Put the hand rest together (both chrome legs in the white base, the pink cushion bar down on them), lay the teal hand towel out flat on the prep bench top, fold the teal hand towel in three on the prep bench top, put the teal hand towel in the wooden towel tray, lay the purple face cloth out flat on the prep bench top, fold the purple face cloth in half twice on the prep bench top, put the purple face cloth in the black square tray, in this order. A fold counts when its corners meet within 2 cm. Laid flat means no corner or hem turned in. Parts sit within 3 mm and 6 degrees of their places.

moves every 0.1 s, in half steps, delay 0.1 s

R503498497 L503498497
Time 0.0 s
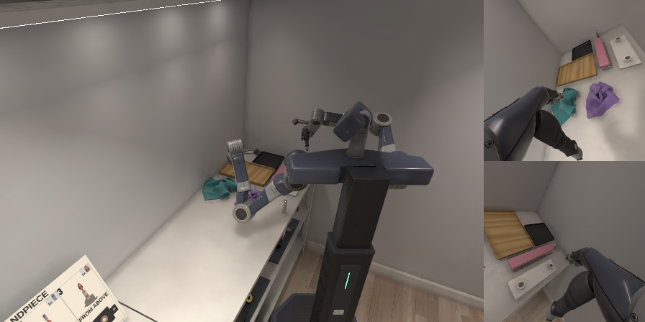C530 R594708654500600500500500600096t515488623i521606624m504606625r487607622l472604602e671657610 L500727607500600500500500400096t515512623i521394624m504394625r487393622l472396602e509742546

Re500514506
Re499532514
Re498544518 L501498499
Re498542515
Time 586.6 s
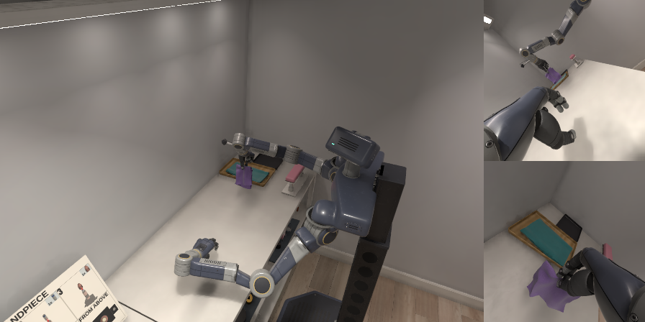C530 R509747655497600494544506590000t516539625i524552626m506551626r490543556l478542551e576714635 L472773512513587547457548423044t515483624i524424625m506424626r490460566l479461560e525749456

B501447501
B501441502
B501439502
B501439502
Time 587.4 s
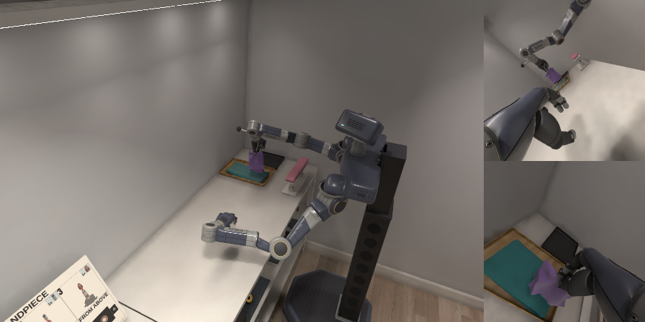C530 R530748700497600493543507590000t516539625i524552626m506551626r490543556l478542551e596714679 L493773556512588547458547423044t515483624i524424625m506424626r490460566l479461560e546749499

B501475500
L497502494 B500488500
hold
hold
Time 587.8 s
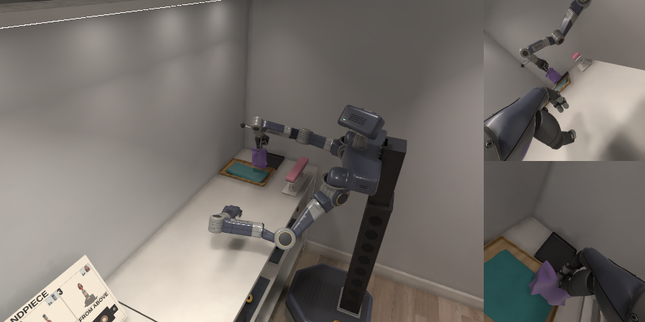C530 R535748711497600493543508590000t516539625i524552626m506551626r490543556l478542551e600714689 L498773567512588546458547422044t515483624i524424625m506424626r490460566l479461560e551749509

hold
hold
hold
hold
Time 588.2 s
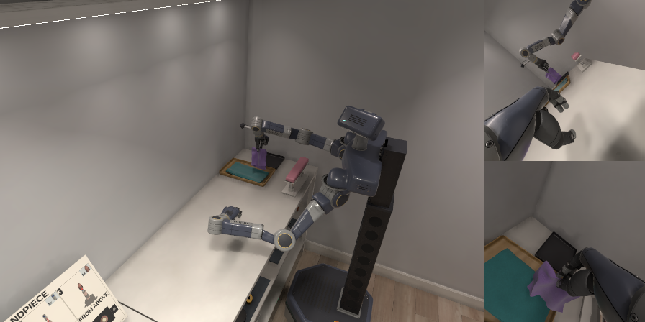C530 R534747709497600494543507590000t516539625i524552626m506551626r490543556l478542551e600714689 L498773566512588547458547423044t515483624i524424625m506424626r490460566l479461560e551749509

hold
hold
hold
hold
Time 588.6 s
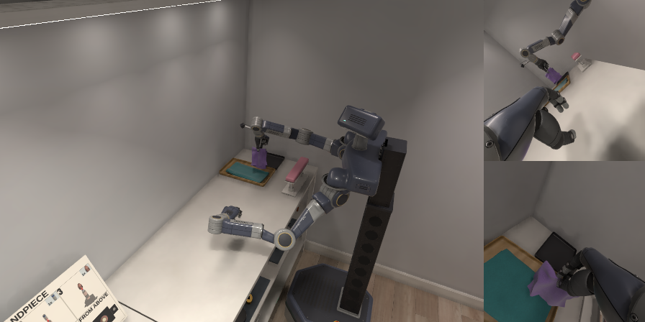C530 R534748710497600494543507590000t516539625i524552626m506551626r490543556l478542551e600714689 L498773566512588547458547423044t515483624i524424625m506424626r490460566l479461560e551749509

hold
hold
hold
hold
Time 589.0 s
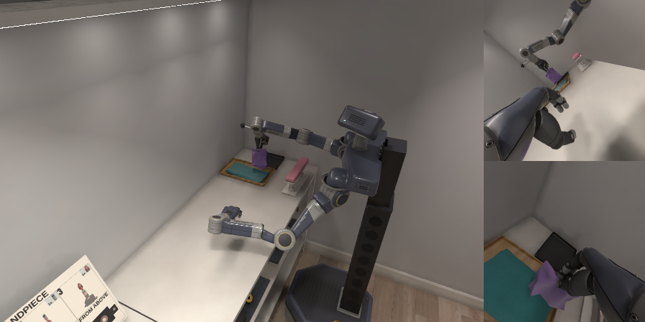C530 R534748710497600494543507590000t516539625i524552626m506551626r490543556l478542551e600714689 L498773566512588547458547423044t515483624i524424625m506424626r490460566l479461560e551749509

hold
hold
hold
hold
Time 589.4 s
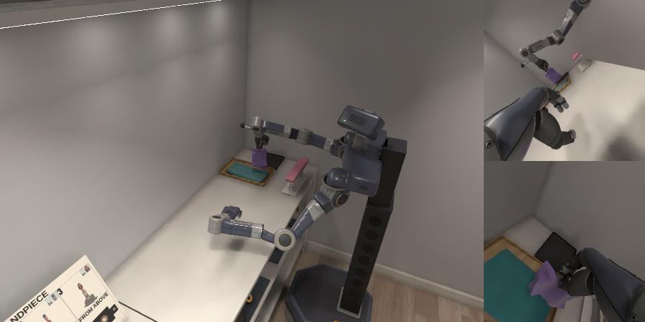C530 R534748710497600494543507590000t516539625i524552626m506551626r490543556l478542551e600714689 L498773566512588547458547423044t515483624i524424625m506424626r490460566l479461560e551749509

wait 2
R504500502
R507502505
R508506512
R508510515499500501500
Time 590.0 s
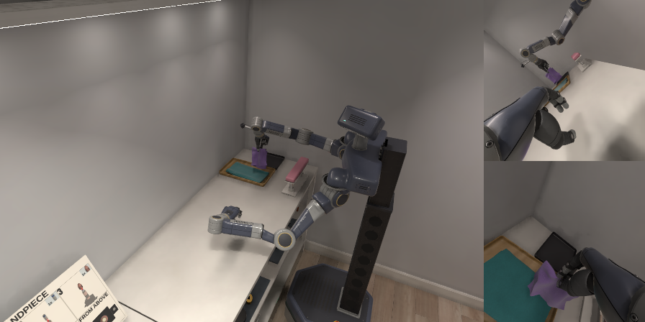C530 R535748710497600494543507590000t516539625i524552626m506551626r490543556l478542551e601714689 L498773566512588547458547423044t515483624i524424625m506424626r490460566l479461560e551749509

R509512519
R512514522499500501500
R513518523
R513518523497500500500
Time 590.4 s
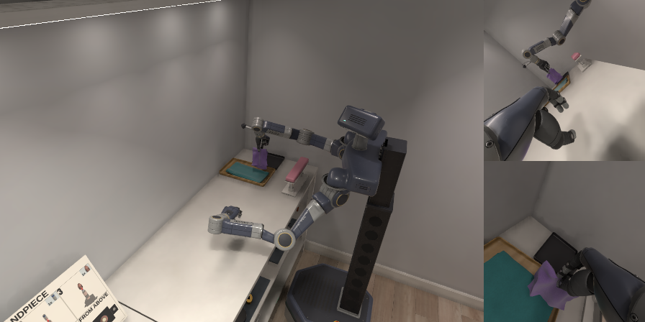C530 R536751714496600493543508590000t516539625i524552626m506551626r490543556l478542551e603716691 L498773566512588547458547423044t515483624i524424625m506424626r490460566l479461560e551749509

R514516525
R514514525499500501500
R513514523
R511516525499500501500
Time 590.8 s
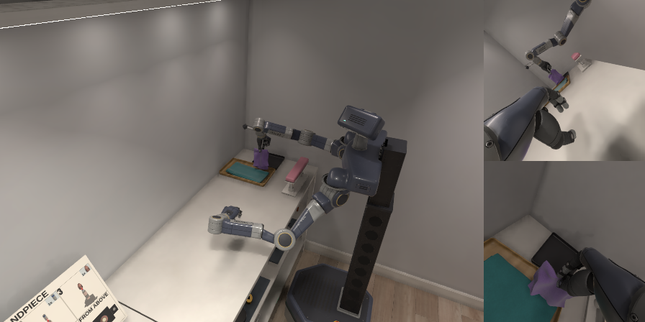C530 R539755720496600491543510590000t516539625i524552626m506551626r490543556l478542551e606718693 L498773566512588547458547423044t515483624i524424625m506424626r490460566l479461560e551749509

R511518525
R510516523499502501500
R512516522497500503500
R513516520
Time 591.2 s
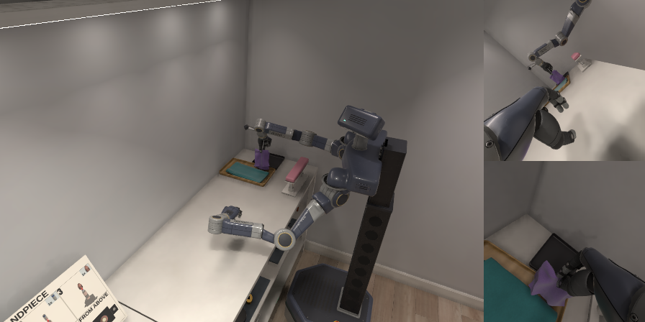C530 R540759725496599490543511589000t516539625i524552626m506551626r490543556l478542551e608720694 L498773566512588547458547423044t515483624i524424625m506424626r490460566l479461560e551749509

R514516522499500501500
R514516522
R513516523
R513514523
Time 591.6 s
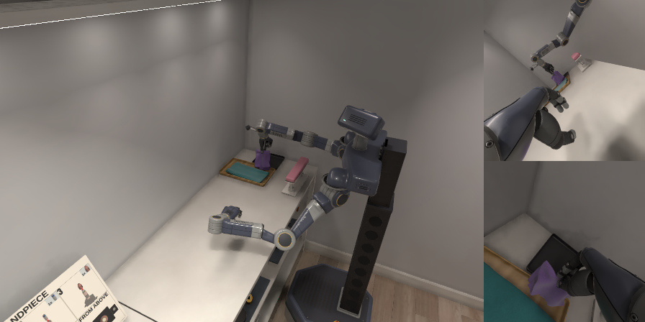C530 R543763730495599488543513589000t516539625i524552626m506551626r490543556l478542551e610722696 L498773566512588547458547423044t515483624i524424625m506424626r490460566l479461560e551749509

R512514522e506498503
R510516520
R513516520
R515518519501500499500
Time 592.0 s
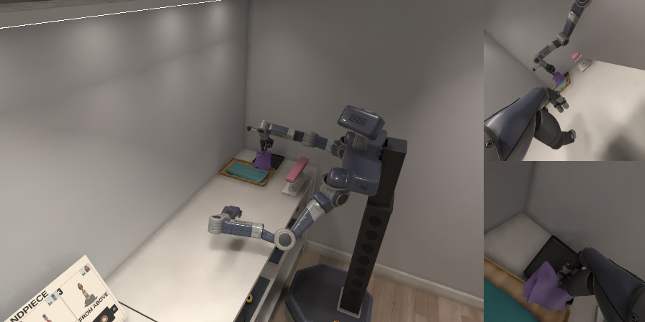C530 R545766735495599488543513589000t516539625i524552626m506551626r490543556l478542551e612722697 L498773566512588547458547423044t515483624i524424625m506424626r490460566l479461560e551749509

R513518520
R510516520503500500500
R512516519
R512518519
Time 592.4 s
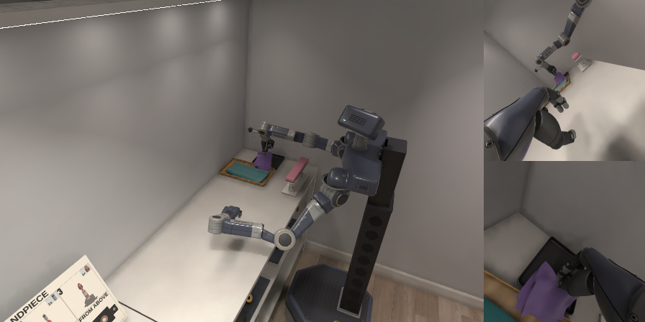C530 R547770740495599489543511589000t516539625i524552626m506551626r490543556l478542551e613724697 L498773566512588547458547423044t515483624i524424625m506424626r490460566l479461560e551749509

R512516519
R512514516501500499500
R508508512
R505504506
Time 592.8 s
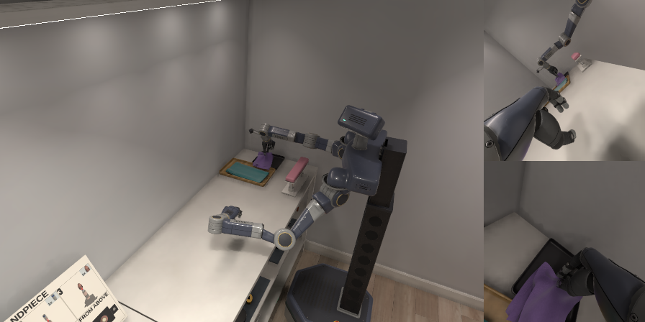C530 R549774744496599490543511590000t516539625i524552626m506551626r490543556l478542551e614725697 L498773566512588547458547423044t515483624i524424625m506424626r490460566l479461560e551749509

R503500500501500501500
hold
hold
hold
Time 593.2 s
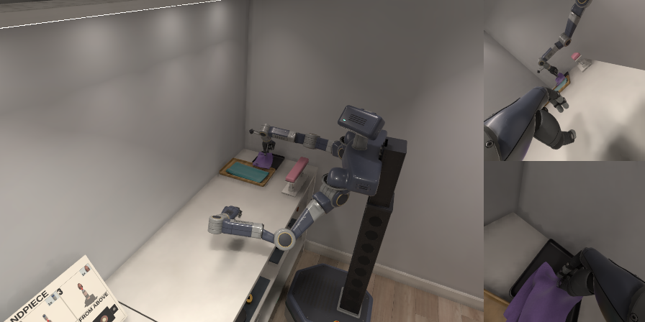C530 R550775745496599491543510590000t516539625i524552626m506551626r490543556l478542551e615726698 L498773566512588547458547423044t515483624i524424625m506424626r490460566l479461560e551749509

hold
hold
R501498499
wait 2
R503500500
R506500503
R507504507501500499500
R507506510503500497500
R508508509504500499500
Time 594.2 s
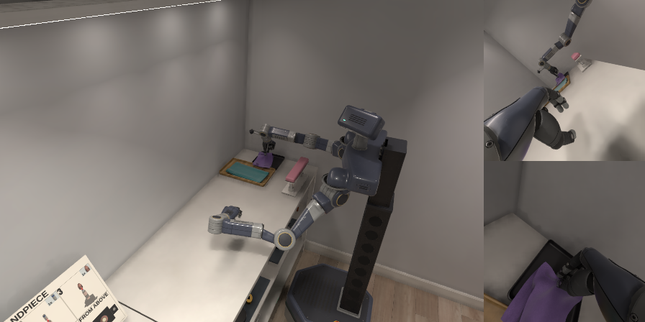C530 R550776746496600491543509590000t516539625i524552626m506551626r490543556l478542551e615726697 L498773566512588547458547423044t515483624i524424625m506424626r490460566l479461560e551749509

R511510512504500499500
R511510515504500499500
R509510513504500499500
R509510513503500497500
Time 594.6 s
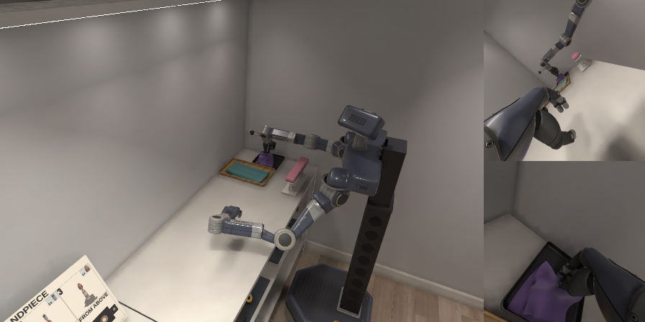C530 R552778749497600495543506590000t516539625i524552626m506551626r490543556l478542551e615727697 L498773566512588547458547423044t515483624i524424625m506424626r490460566l479461560e551749509

R511512515503500497500
R509510513504500499500
R511510515504500499500
R509510516506500497500
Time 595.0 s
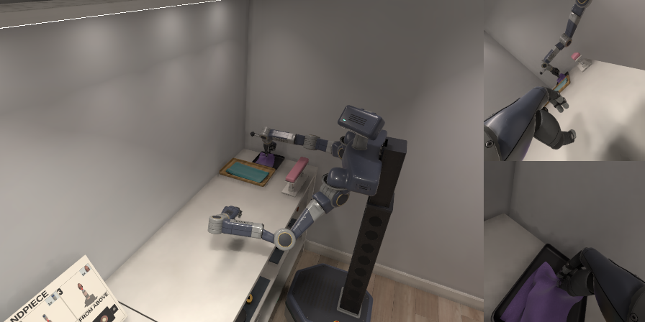C530 R553781752499600497543503590000t516539625i524552626m506551626r490543556l478542551e615728697 L498773566512588547458547423044t515483624i524424625m506424626r490460566l479461560e551749509

R509510513506500497500
R509510510507500499500
R509510513507500499500
R509510513506500497500
